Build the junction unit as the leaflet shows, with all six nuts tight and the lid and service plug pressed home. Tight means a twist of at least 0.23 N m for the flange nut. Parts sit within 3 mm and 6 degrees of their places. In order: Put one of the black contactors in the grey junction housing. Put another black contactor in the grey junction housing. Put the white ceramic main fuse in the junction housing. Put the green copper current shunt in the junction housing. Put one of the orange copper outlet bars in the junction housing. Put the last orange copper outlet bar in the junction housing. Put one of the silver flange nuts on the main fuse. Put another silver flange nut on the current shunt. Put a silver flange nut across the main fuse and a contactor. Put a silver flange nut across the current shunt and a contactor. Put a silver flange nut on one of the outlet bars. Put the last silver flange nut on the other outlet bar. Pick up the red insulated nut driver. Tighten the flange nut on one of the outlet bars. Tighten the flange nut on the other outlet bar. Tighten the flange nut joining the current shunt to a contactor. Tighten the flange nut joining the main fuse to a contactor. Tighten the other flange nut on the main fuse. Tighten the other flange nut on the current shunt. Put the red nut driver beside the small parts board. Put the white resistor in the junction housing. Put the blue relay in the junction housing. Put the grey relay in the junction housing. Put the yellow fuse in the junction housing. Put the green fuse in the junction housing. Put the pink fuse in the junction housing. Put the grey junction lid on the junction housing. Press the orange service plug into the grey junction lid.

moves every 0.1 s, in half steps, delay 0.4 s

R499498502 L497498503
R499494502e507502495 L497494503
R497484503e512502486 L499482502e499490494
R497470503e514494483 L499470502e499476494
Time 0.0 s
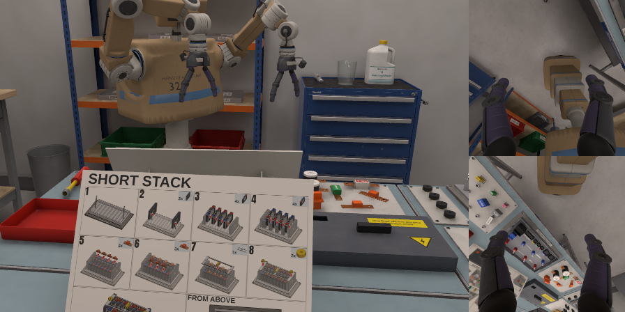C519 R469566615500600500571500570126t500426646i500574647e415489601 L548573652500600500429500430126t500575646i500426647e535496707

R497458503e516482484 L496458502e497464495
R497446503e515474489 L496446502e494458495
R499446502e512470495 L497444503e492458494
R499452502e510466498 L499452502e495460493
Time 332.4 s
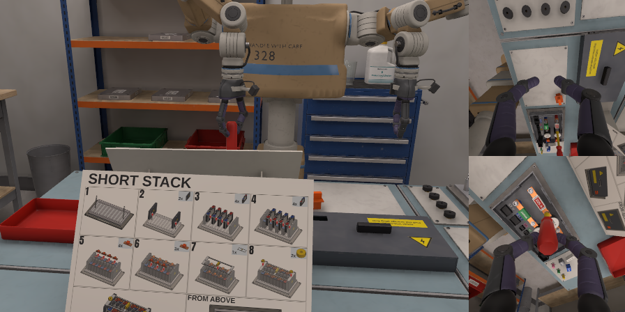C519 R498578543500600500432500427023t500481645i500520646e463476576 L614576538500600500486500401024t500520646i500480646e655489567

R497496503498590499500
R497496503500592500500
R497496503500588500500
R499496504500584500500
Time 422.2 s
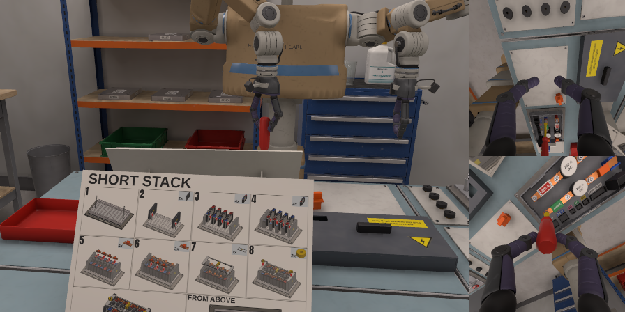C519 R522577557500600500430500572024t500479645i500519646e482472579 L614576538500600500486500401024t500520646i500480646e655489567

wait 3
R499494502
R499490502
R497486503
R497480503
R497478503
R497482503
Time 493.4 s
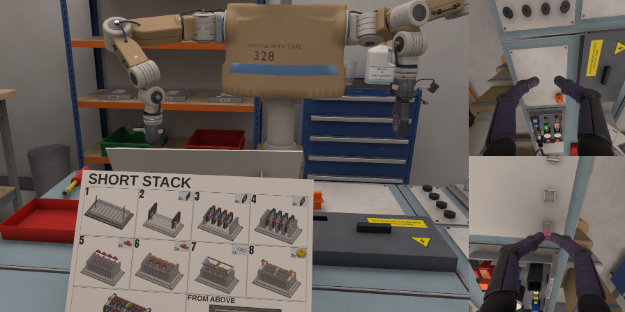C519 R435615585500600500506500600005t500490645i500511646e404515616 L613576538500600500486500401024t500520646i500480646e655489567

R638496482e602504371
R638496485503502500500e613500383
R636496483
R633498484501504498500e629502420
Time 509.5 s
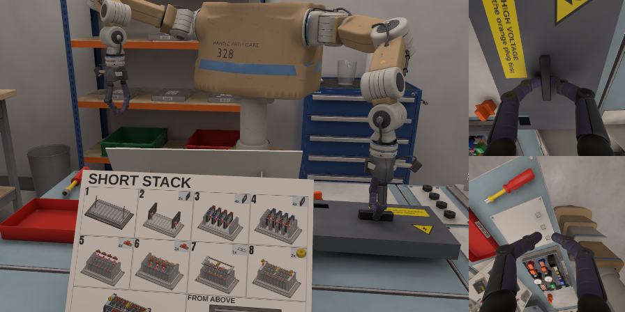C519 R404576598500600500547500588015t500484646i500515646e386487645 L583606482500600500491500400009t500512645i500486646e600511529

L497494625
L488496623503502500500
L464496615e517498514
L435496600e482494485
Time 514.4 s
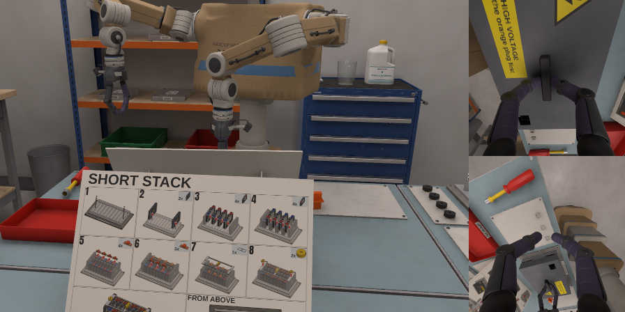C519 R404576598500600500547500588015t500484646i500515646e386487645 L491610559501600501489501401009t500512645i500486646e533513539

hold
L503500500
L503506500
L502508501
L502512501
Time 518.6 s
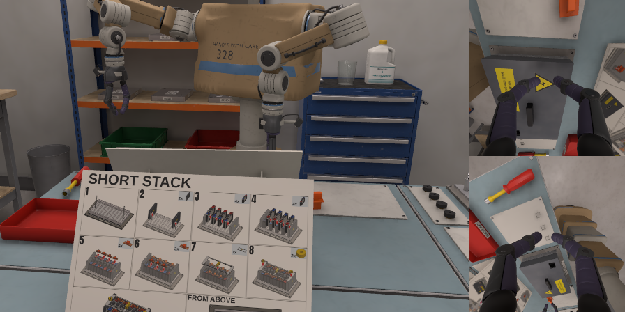C519 R404576598500600500547500588015t500484646i500515646e386488645 L532602542500600500500500400021t500519646i500481646e575505525

L550542484500496497500
L521540494
L507530501
L500518503
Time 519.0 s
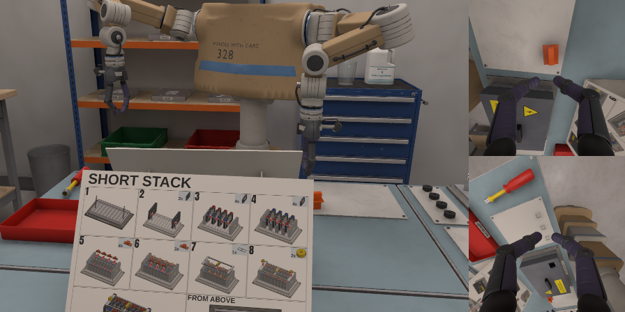C519 R404576598500600500547500588015t500484646i500515646e386488645 L554605533499600500505500400021t500519646i500481646e600507529

L500510503
L500504503
L500500500499500502500
hold
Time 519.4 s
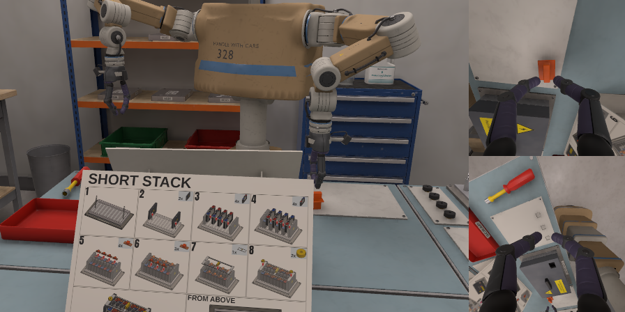C519 R404576598500600500547500588015t500484646i500515646e386488645 L557612532500600501506501400021t500519646i500481646e601511529

L500498503
hold
hold
hold
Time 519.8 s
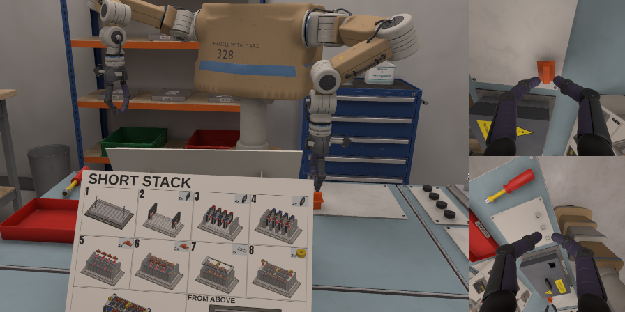C519 R404576598500600500547500588015t500484646i500515646e386488645 L557613532500600500506500400021t500519646i500481646e601512529

hold
hold
L499498502
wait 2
L500496503
hold
L500504503
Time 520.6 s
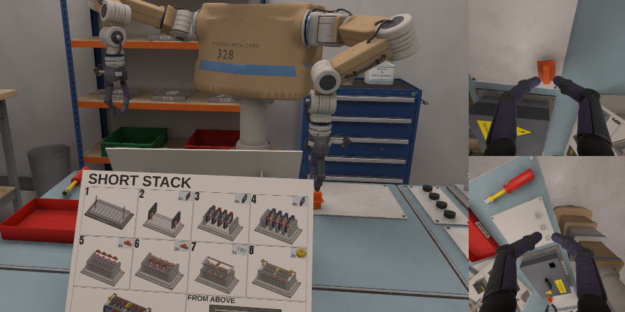C519 R404576598500600500547500588015t500484646i500515646e386488645 L557613532500600500506500400021t500519646i500481646e601512529

L502520501
L502528501
L502528501
L500520503
hold
L502500504
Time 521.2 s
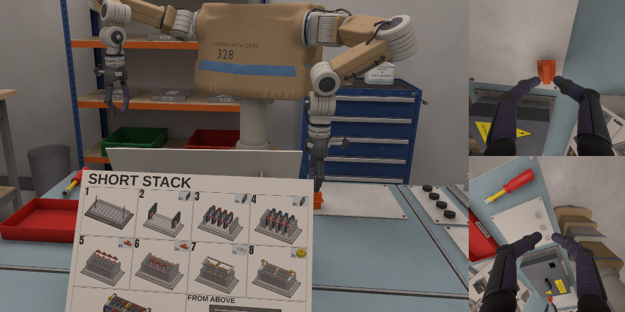C519 R404576598500600500547500588015t500484646i500515646e386488645 L557615532500600500506500400021t500519646i500481646e600514529

hold
hold
Lt500496500i500504500
L500500500
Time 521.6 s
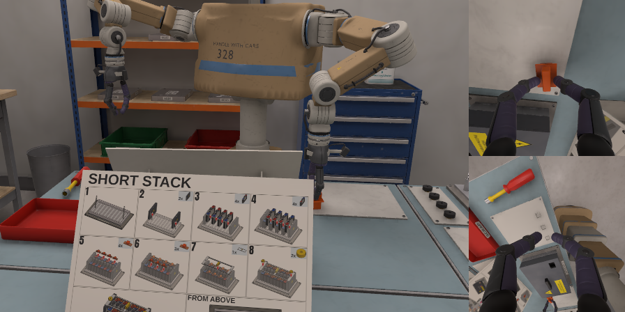C519 R404576598500600500547500588015t500484646i500515646e386488645 L557620532500600500506500400021t500519646i500481646e599516529

Li500504500
L500498503t500496500i500504500
Lt500496500i500504500
L502494501i500505500
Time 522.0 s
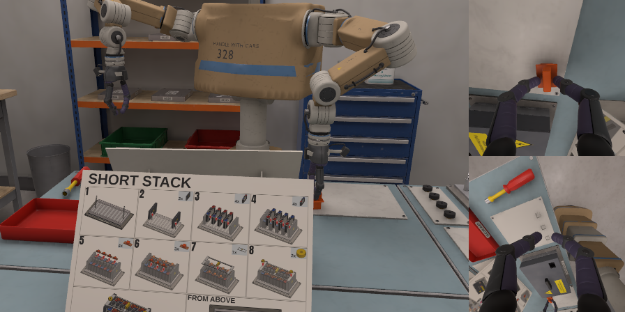C519 R404576598500600500547500588015t500484646i500515646e386488645 L557620532500600500506500400016t500516646i500483646e599517529

L502474501t500495498i500508497e498482499
L500448503t500484492i500525487e503466500
Re501500496 L500418503t500474484i500539474e510450503
L494400508500502500500t500472482i500541471
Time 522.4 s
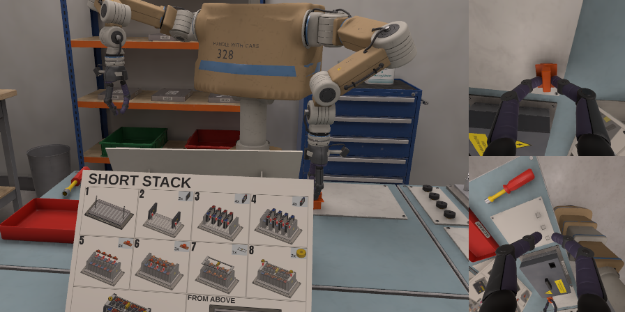C519 R404576598500600500547500588015t500484646i500515646e386488645 L557620532500600500506500400011t500513646i500486647e599517529

L464410527501510498500t500472483i500541471
L433434549501520498500
L405462567501526498500t500473484
L393488575501528498500e354486482
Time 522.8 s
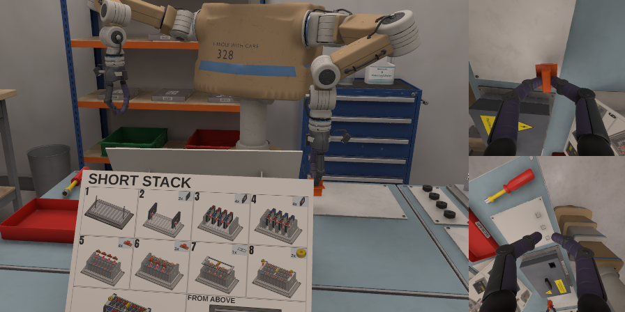C519 R404576598500600500547500588015t500484646i500515646e386488645 L556604533499600500505500400007t500511644i500488646e602507529

L389498580501530498500
L389496580502530501500
L391496581504530501500
L396498578504528501500
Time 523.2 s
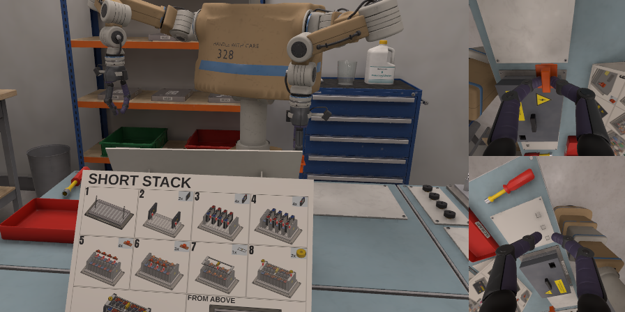C519 R404576598500600500547500588015t500484646i500515646e386488645 L538596545500600500488500401007t500511644i500487646e579501525

L403498570503526500500
L411498566503524500500e402502549
L435496550504518501500e434498541
L455496533503514503500
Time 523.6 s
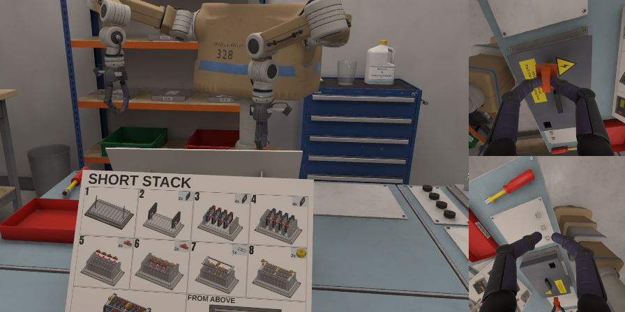C519 R404576598500600500547500588015t500484646i500515646e386488645 L514596562501600501467502406007t500511644i500487646e549502531

L480498515
hold
L504498501
hold
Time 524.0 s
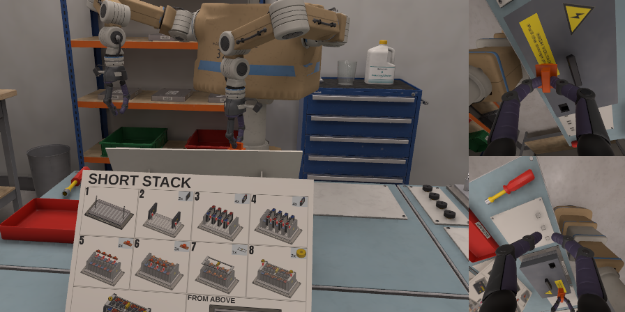C519 R403576598500600500547500588015t500484646i500515646e386488645 L498596573502600503453504412007t500511644i500487646e533502540

hold
hold
hold
L506498499
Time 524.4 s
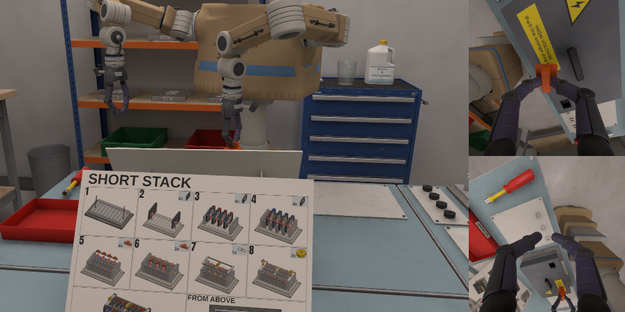C519 R404576598500600500547500588015t500484646i500515646e386488645 L498596574502600504453504412007t500511644i500487646e533502540

hold
hold
hold
B501497503
B503488511
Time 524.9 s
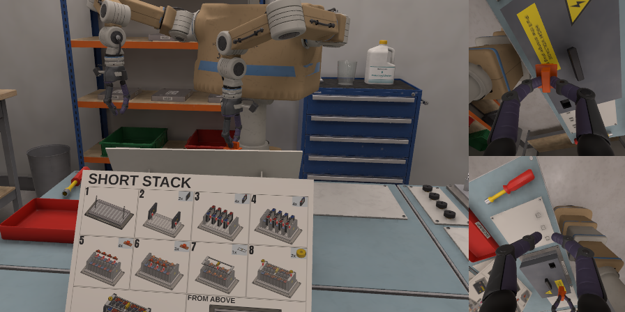C519 R404576598500600500547500588015t500484646i500515646e386488645 L498596574501600504453504412007t500511644i500487646e533502540

B505475523
B508464534
B511453544
B513445551
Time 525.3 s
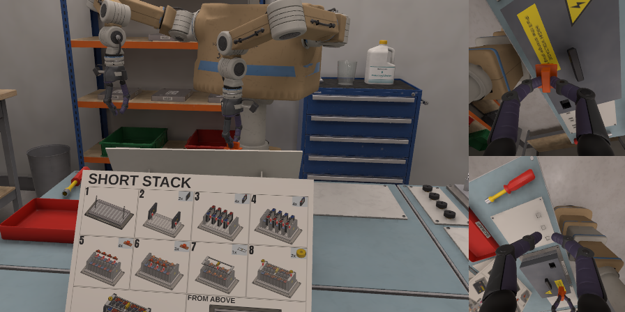C519 R403576597500600500545500589015t500484646i500515646e384488644 L497596574501600504454504411007t500511644i500487646e532502541

B514441555
B516438558
B515441556
B514444553
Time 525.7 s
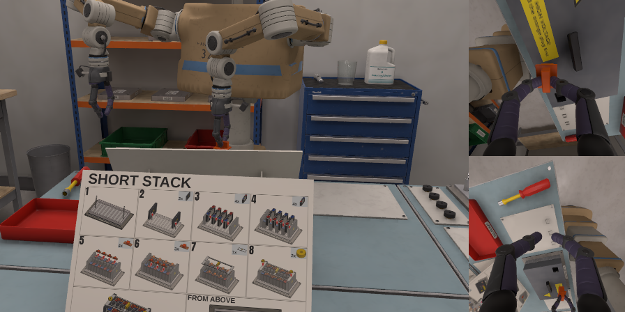C519 R389576588500600500534500594015t500484646i500515646e365488632 L485596577501600504465504406007t500511644i500487646e524502548

B512452545
B509463535
L507496504500500500500t500474485i500542470 B505474524
B503486513
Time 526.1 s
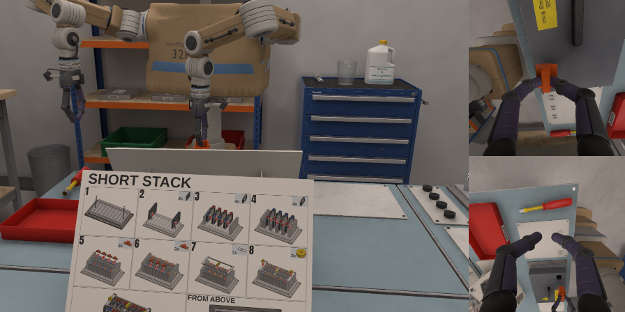C519 R372576572500600500518500598015t500484646i500515646e342488612 L470596577500600504482504402007t500511644i500487646e513502556

hold
hold
L502498501
hold
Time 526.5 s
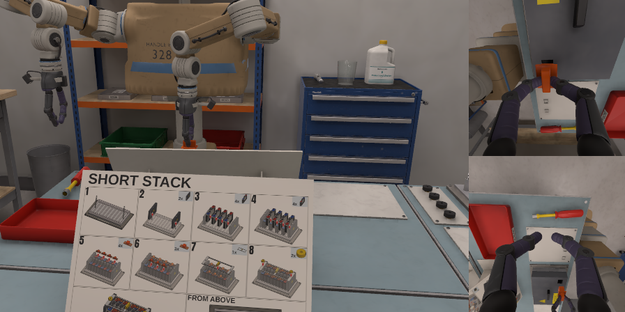C519 R366576564500600500510500599015t500484646i500515646e333487601 L463596577500600504489504401007t500511644i500488646e508502559

hold
hold
hold
L503510503
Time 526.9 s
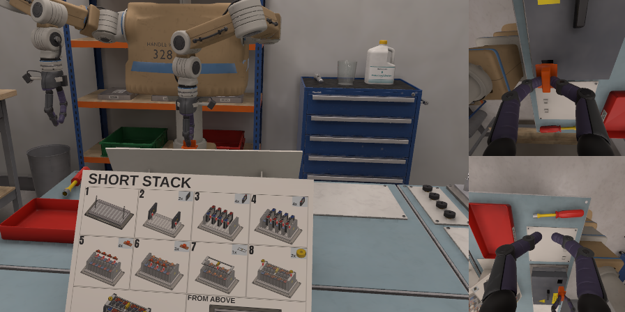C519 R367576564500600500510500599015t500484646i500515646e332488601 L463596577500600504489504401007t500511644i500488646e508502559

L502522504
L502524504
L502520504
L503510503
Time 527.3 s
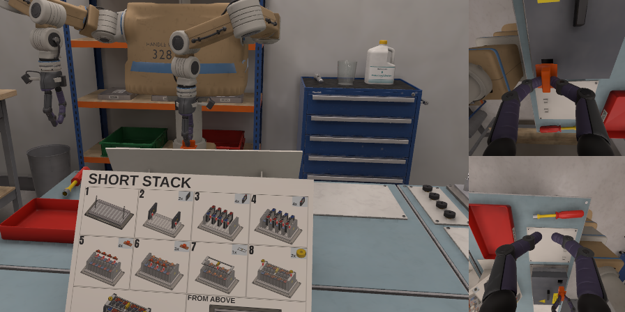C519 R366576564500600500510500599015t500484646i500515646e332488601 L463597577500600504489504401007t500511644i500488646e507503559

L503502503
hold
hold
hold
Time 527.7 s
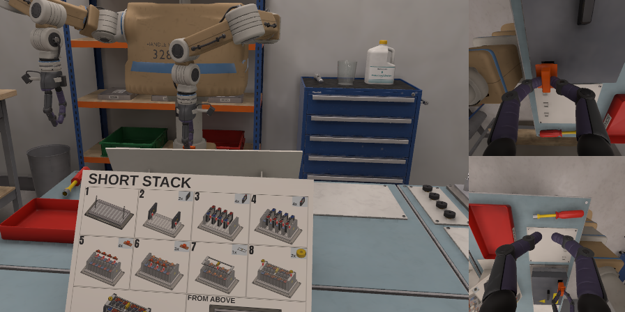C519 R366576564500600500510500599015t500484646i500515646e332488601 L463602577500600504489504401007t500511644i500488646e507506559

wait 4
L502500501499498502500
L502500501497496503500
L502504501
L502508501
L503508503
L503506503
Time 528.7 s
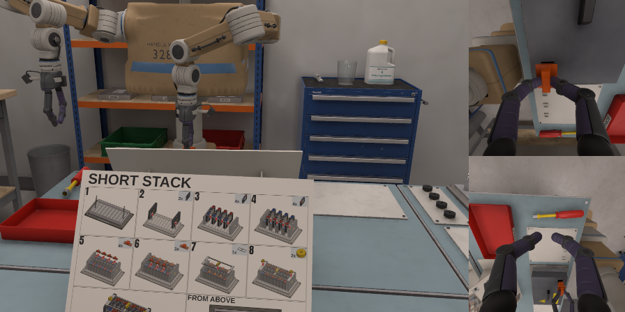C519 R366576564500600500510500599015t500484646i500515646e332488601 L463602577500600504490504401007t500511644i500488646e507507559

L503506503
L502504501
L502502501
hold
